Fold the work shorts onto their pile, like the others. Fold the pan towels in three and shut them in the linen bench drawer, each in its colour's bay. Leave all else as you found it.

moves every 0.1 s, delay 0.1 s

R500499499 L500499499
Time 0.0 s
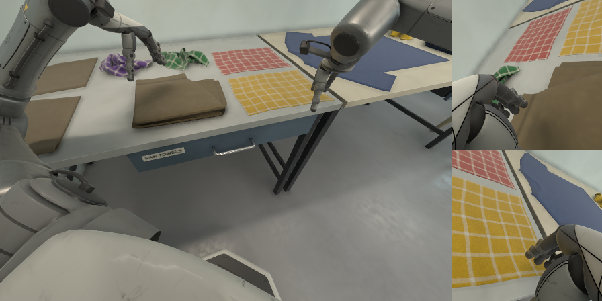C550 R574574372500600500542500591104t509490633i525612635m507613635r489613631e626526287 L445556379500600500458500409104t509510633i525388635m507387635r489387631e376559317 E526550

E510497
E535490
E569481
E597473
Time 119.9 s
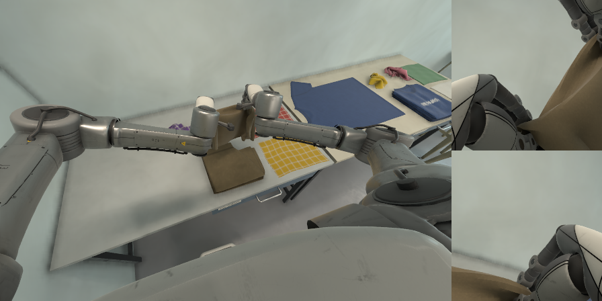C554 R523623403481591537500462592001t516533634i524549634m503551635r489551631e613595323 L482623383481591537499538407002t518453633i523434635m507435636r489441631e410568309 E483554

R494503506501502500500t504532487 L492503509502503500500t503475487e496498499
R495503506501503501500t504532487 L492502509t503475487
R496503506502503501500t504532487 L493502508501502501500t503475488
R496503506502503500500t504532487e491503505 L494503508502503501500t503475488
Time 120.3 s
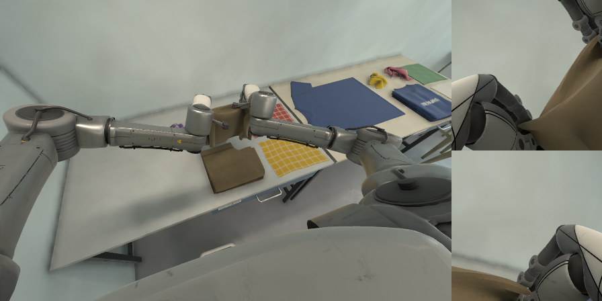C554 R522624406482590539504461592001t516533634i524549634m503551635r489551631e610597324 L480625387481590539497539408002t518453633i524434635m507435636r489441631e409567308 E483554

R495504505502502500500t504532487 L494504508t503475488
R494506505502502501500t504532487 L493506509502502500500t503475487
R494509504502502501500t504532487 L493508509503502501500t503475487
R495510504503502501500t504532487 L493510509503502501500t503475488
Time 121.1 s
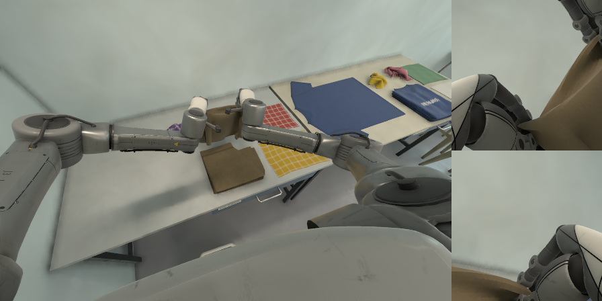C554 R518633412482587546510455589001t516533634i524549634m503551635r489551631e602604324 L475633396481587546490545411002t518453633i523434635m507435636r489441631e408572307 E483554

R500511496502500501500t504532487 L499511496502501501500t503475487
R501510494502500501500t504532487 L501509493t503475488
R502509491502500501500t504532487 L502509490502500500500t503475488
R504509489t504532487 L503510488t503475488
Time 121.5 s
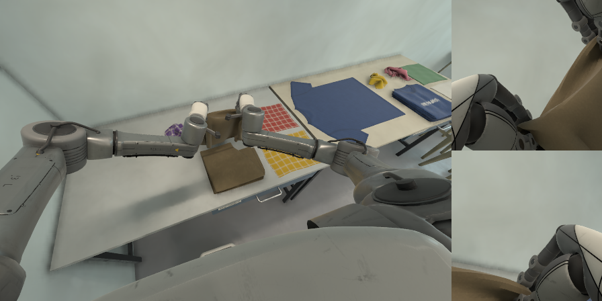C554 R518639410481586548511453588001t516533634i524549634m503551636r489551631e602609320 L475639394481585548488547413002t518453633i523434635m507435636r489441631e409578305 E483554

R505509486502500500500t504532487e505505492 L503510486502500501500t503475487
R505509486t504532487e505505492 L504509486t503475487e503508498
R505510485502500501500t504532487e505506491 L504510486t503475487e504508498
R504509486t504532487 L504511486501500500500t502475488e503509497
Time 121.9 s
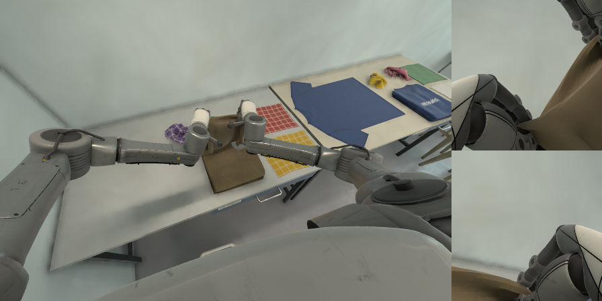C554 R520642406481585550511452587001t516533634i524549634m503551636r489551631e604610317 L477643390480584550488548413002t518453633i524434635m507435636r489441631e409581304 E483554

R504510486501500501500t504532487 L503510486502500501500t502476488e503510497
R504509487502500501500t504532487 L502509487502500501500t502475488e503510497
R504510488t504532487 L502510488502500501500t503475487e503510497
R503509489502500500500t504532487 L503509488t502475487e504509497
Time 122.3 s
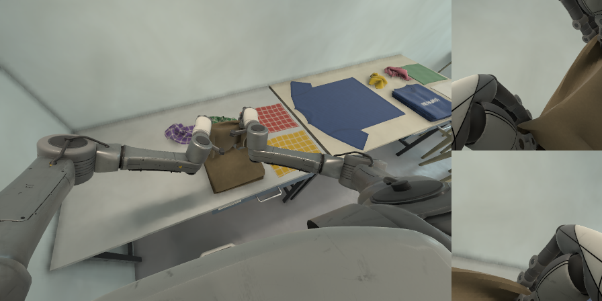C554 R522647401480583552512450586001t516533634i524549634m503551636r489551631e607613312 L479647385480583552487550415002t518453633i524434635m507435636r489441631e410585303 E483554

R503510489t504532487 L503509489501500500500t502476487e504509497
R503509488502500501500t504532487 L503509488502500500500t502476488e505510497
R503509488t504532487 L503509487502500501500t502476488
R504508488502500500500t504532487 L503509488t502475488
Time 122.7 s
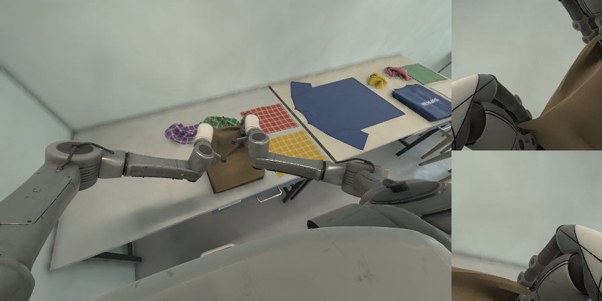C554 R524652397479582554512448584001t516533634i524549634m503551636r489551631e608615308 L481652381479582554487552416002t518453632i524434635m507435636r489441631e411589301 E483554

R504509488t504532487 L503510488501500500500t502475488
R503509488501500501500t504532487 L503510488502500500500t502475488
R502508489502500501500t504532487 L503508490502500501500t502475488
R502507490t504532487 L502507491t502475488
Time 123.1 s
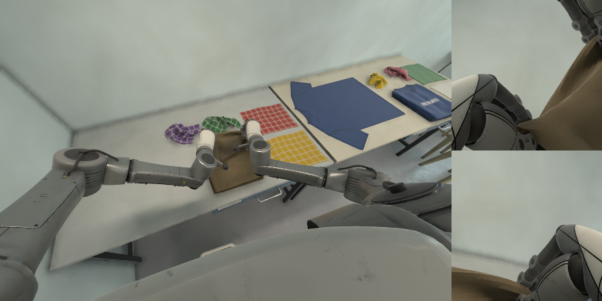C554 R526656392479581555513446583001t516533634i524549634m503551636r489551631e610617303 L482656376479580556487554417002t518453633i524434635m507435636r489441631e413593300 E483554

R502505492t504532487 L502505493501500500500t502475488
R502504494t504532487 L501503495t502475487
Rt504532487 L500502496t502476487
Rt504532487 Lt502476487
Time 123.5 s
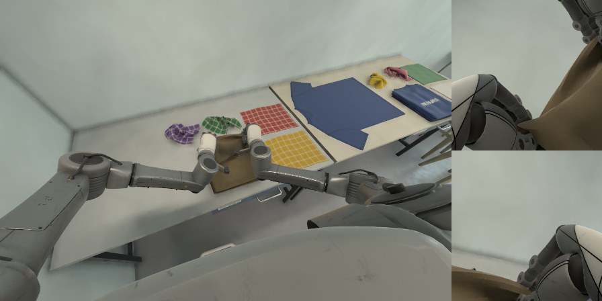C554 R526658390479580556513446583001t516533634i524549634m503551636r489551631e610619300 L483659374478580557487555418002t518453633i524434635m507435636r489441631e414596298 E483554

Rt504532487 Lt502476488
Rt504532487 Lt502476488
Rt504532487 Lt502475488
Rt504532487 L499498499t502475488
R500498499t504532487 Lt502475488
R500498500t504532487 Lt502475488
Rt504532487 L499499499t502476488
Rt504532487 Lt502476488
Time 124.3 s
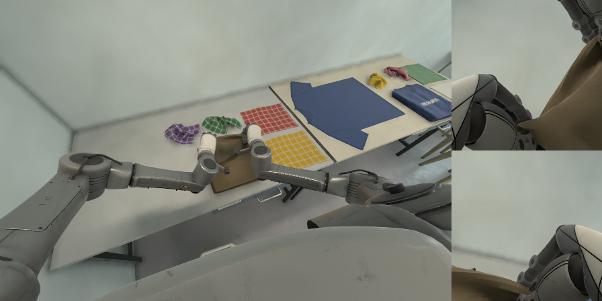C554 R527658390479580556513446583001t516533634i524549634m503551636r489551631e610619300 L483659374478580557487555418002t518453633i524434635m507435636r489441631e414596298 E483554

Rt504532487 Lt502476488
Rt504532487 Lt502476488
R500499498501500500500t504532487 L500499498t502476488
R500501496t504532487 L500500497t502476488e503499502
R501502494501500501500t504532487 L501502495501500501500t502476488e504500501
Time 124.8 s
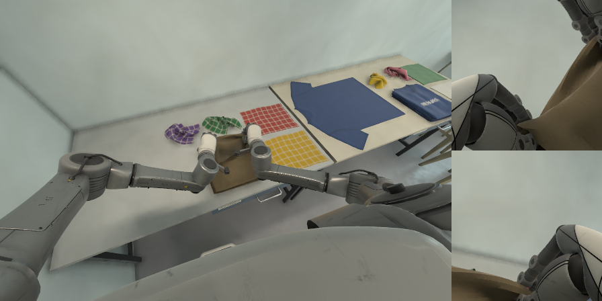C554 R527658390479580556513445583001t516533634i524549634m503551636r489551631e610619300 L484659374478580557487555418002t518453632i524434635m507435636r489441631e414596298 E483554

R502503493t504532487 L502504492t502475488e504504499
R503505491501501500500t504532487 L502506490501500500500t502476488e504506498
R503507489502500500500t504532487 L503507489501500500500t502476488
R503508488502500501500t504532487 L503508489502500501500t502476488
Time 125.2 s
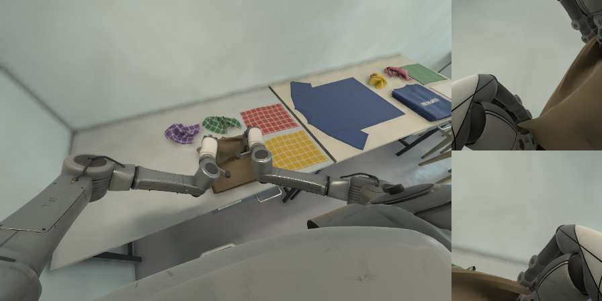C554 R528661387478579557514444582001t516533634i524549634m503551636r489551631e611620298 L484661371478579558486556418002t518453632i524434635m507435636r489441631e415598298 E483554

R503508488502500501500t504532487 L503508489t502476488
R503509489t504532487e502502495 L503508489501500501500t502476488
R503509489501500501500t504532487e502501496 L502508488501500501500t502476488
R503509489502500501500t504532487 L503508487502500500500t502476488
